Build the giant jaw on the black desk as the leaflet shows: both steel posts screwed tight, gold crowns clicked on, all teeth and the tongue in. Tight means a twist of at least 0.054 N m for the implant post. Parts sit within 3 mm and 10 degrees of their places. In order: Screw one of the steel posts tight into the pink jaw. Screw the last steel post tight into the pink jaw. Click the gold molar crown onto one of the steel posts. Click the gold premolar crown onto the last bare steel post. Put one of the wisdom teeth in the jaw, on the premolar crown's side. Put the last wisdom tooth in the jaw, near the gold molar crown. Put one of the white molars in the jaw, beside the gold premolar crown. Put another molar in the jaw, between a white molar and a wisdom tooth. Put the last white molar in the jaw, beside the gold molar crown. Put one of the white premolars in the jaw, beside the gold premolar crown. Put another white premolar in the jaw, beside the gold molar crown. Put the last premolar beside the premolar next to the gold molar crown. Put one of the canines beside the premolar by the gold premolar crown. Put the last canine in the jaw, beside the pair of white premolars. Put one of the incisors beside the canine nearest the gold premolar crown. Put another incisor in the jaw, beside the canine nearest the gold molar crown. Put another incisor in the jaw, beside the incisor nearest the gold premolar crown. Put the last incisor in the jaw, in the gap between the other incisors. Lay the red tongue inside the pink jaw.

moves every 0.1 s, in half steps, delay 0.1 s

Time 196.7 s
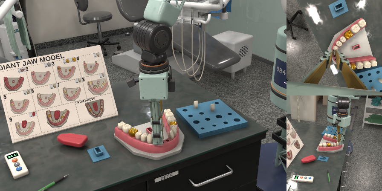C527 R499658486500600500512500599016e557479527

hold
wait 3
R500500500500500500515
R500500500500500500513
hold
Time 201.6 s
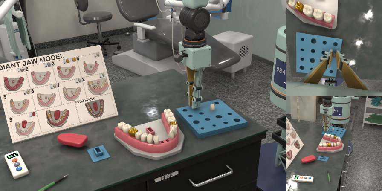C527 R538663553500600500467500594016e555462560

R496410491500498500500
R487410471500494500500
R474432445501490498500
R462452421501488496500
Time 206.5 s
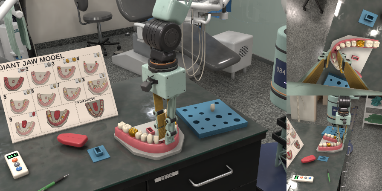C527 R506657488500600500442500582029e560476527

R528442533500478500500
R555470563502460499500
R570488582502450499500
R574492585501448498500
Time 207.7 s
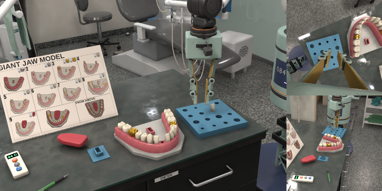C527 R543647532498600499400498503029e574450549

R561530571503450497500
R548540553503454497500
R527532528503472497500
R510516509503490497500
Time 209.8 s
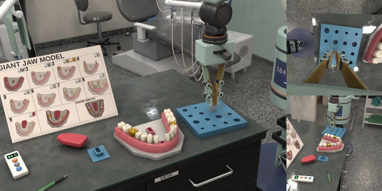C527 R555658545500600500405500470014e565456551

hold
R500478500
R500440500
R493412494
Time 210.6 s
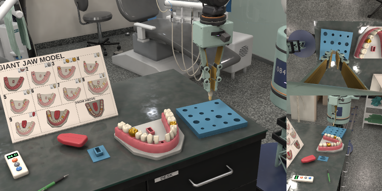C527 R550639540499600500404499471014e580442557

R427484419500502500500
R426494417
R425498419497502503500
R427502419497502503500
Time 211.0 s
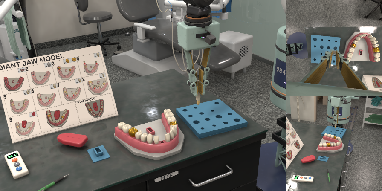C527 R536635524501600502404501472014e580444551

R428502417497504503500
R428502417
R428502417
R427504419497502503500
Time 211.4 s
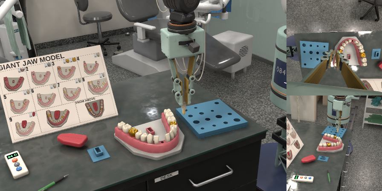C527 R521635507501600502403502474014e575451543

R428506422
R432512425497502503500
R438520431
R454536448497502503500
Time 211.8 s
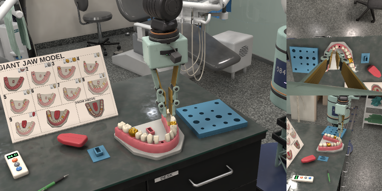C527 R507637491501600502403502475014e569461535

R478554475
R495554495
R501534502
R501512502
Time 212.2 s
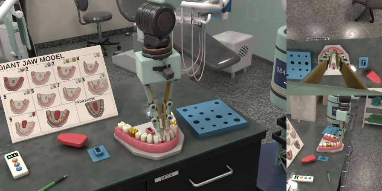C527 R502646486501600501403501476014e563470530

hold
hold
R500502500
R500504500
R500508500
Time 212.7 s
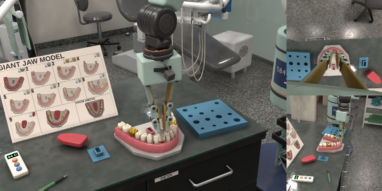C527 R502647486500600501403500476014e563471530

R500510500
R500512500
R500512500
R500512500
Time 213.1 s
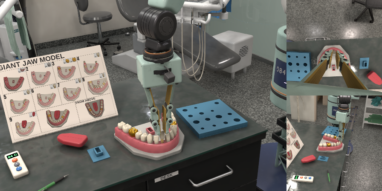C527 R502649486500600501403500476014e562472529

R498512499
R498512499
R498510499
hold
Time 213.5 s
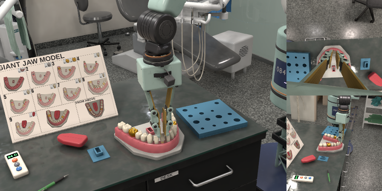C527 R502651486501600501403501476014e561474528

hold
R500500500498500501515
R498500499499500502509
hold
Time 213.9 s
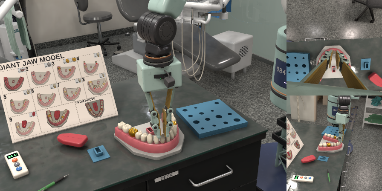C527 R502652486500600500403500476014e561474528

R499500498500500500500
R502502501
hold
hold
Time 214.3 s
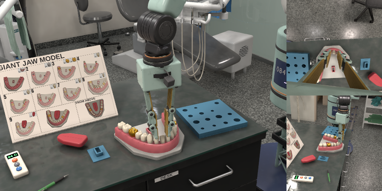C527 R502652486500600500403500476029e561474528

hold
hold
hold
R500500500
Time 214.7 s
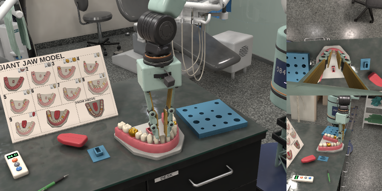C527 R502652486500600500403500476023e561474528

R500490500
R495478503500504500500
R464472509500530500500
R427476517500558500500
R400488524501572498500
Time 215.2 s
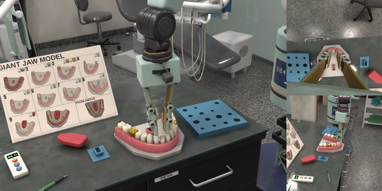C527 R500648487499600500401499484023e561472530

R395494527500574500500
R395500525499576502500
R395500525499576502500
R393502526499574502500
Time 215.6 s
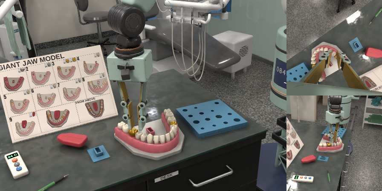C527 R479646492501600500407501536023e551480536

R393502526501574502500
R393500526501574504500
R394502524501574504500
R393506526501574504500
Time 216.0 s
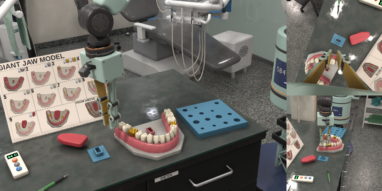C527 R457646497502600500438501579023e540491540

R395510525501574504500
R397516525500574506500
R402526524500574506500
R420544517500574506500
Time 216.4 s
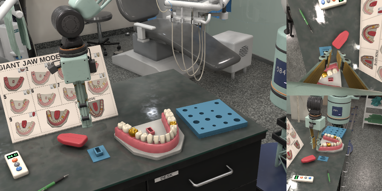C527 R436647503502600501487500599023e530508544

R443556511499570504500
R470544504498546506500
R489522501
hold
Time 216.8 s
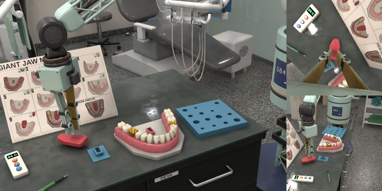C527 R423656506502600500533499594023e522525546

hold
R500502500
hold
R500500500500500500540
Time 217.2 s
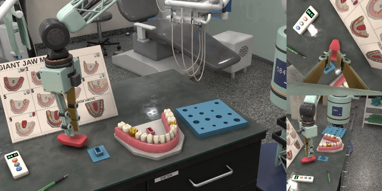C527 R424657506500600500534500594023e523523546

R501500498500500500540
R501500498500500500540
R500500500500500500538
hold
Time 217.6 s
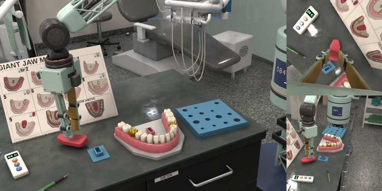C527 R424657505500600500534500594046e523523546

hold
R498502499
R498512499
R498524501
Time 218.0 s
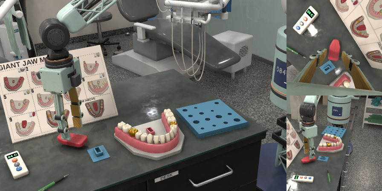C527 R423657506500600500534500594070e523523546

R498536501
R498540501
R500530500
R500516500
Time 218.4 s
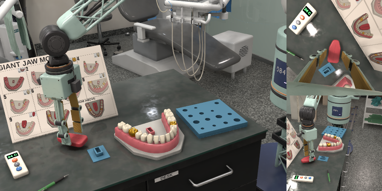C527 R423663506500600500534500594070e521528546

R500504500
hold
hold
hold
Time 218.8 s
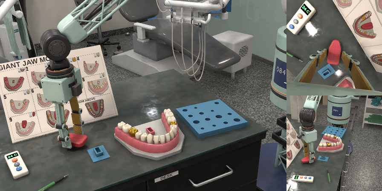C527 R423665506500600500534500594070e521529546

R500500500500500500460
R500500500500500500460
R500500500500500500460
R500500500500500500460
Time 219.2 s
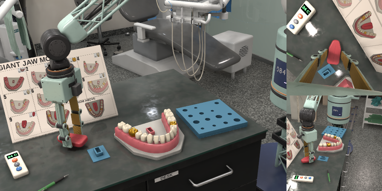C527 R423665506500600500534500594057e521529546

R500500500500500500490
R500500500500500500490
R500488500500500500490
R500464500
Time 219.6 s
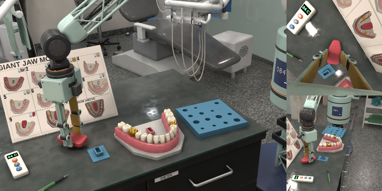C527 R423665506500600500534500594054e521529546

R504440501500484500500
R510428501500456500500
R524428503501436498500
R543432504502430499500
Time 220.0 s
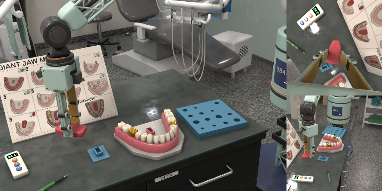C527 R424654506499600499514501599054e524520547

R560442507502428499500
R576454509503428497500
R587468510501428496500
R593480509501430496500
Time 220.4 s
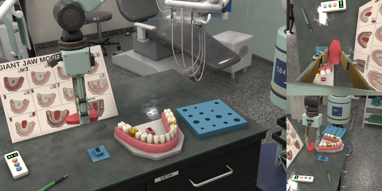C527 R437643507498600500463500593054e531501548

R592488511503430497500
R592496511504428495500
R592498511504428495500
R592500511502428494500
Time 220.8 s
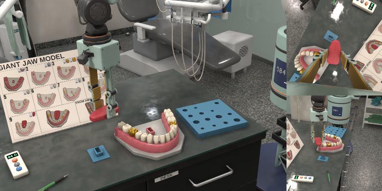C527 R456641510498600500422499562054e541484548

R592498511502430494500
R592500511501430496500
R592502511503428497500
R592508511503428497500
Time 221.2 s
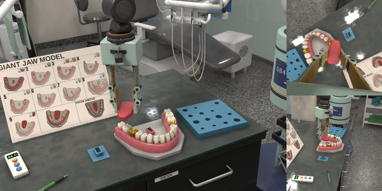C527 R476641512498600499401498515054e550473548

R581520508504428495500
R564534508501428496500
R542552506501444496500
R520572503
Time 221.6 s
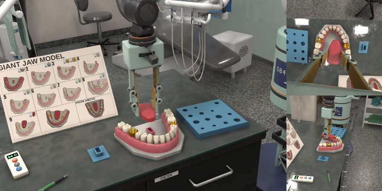C527 R491646514499600500407499464054e556467547

R504568499501494498500
R498540499
R500508500
R500500500
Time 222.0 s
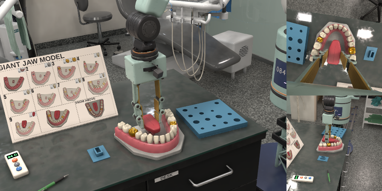C527 R492657514500600501409500458054e551475544

hold
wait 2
R500500500
R502504501
R502508501
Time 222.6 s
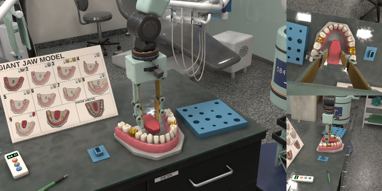C527 R492657514500600500409500458054e551474544

R500512500
R500512500
R500512500
R500510500
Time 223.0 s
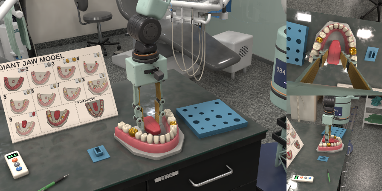C527 R493659514500600500409500458054e550476543

R500510500
R500512500
R500510500
R500506500
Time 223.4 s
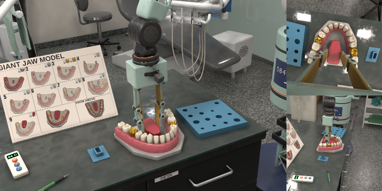C527 R493662514500600500409500458054e549477543

R500500500
hold
hold
hold
hold
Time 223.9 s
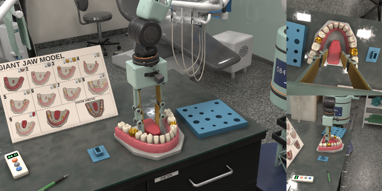C527 R493662514500600500409500458054e549477543

hold
R500500500500500500515
R500500500500500500512
hold
hold
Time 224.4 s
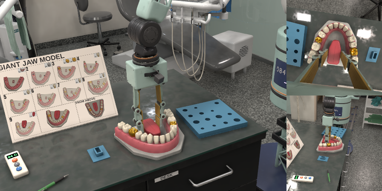C527 R492662514500600500409500458065e549477543

R500480500
R500444500
R500412500
R501402498
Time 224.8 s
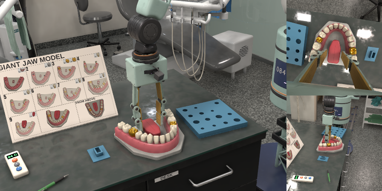C527 R493657514499600500409500458067e551474544

R501406498
R500406500
R500426500
R500462500
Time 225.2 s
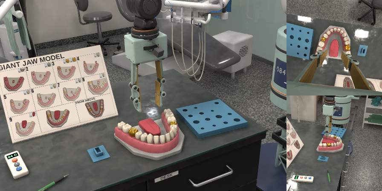C527 R493637514499600500409499458067e560461549

hold
hold
hold
hold
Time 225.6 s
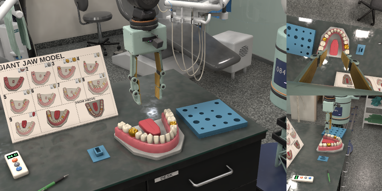C527 R493632514499600500409500458067e562459550

R500500500
hold
hold
hold
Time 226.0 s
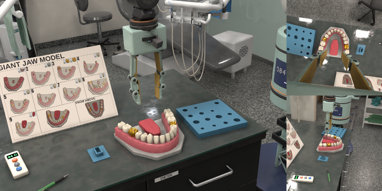C527 R493632514500600500409500458067e562459550

hold
hold
hold
hold
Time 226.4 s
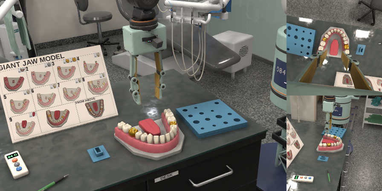C527 R493632514500600500409500458067e562459550

done
